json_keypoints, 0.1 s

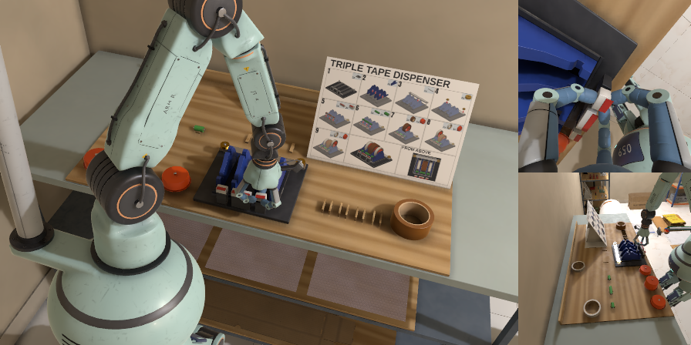R 256 -191 69, 5 6 -100, -100 -3 -5, 18, tips 0 -20 131, 13 8 131, -15 8 132. Base. Camera -612 -445 1035, 69 21 -69, 32 -95 3
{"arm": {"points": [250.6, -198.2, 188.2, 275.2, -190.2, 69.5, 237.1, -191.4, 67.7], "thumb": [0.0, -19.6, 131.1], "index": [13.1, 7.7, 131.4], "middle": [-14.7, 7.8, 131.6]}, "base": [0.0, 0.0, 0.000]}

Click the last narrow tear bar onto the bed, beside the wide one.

{"arm": {"points": [251.9, -199.1, 187.4, 267.7, -190.3, 68.2, 244.4, -191.0, 67.3], "thumb": [0.0, -12.4, 127.5], "index": [11.1, 0.7, 128.4], "middle": [-9.8, 2.1, 127.6]}}
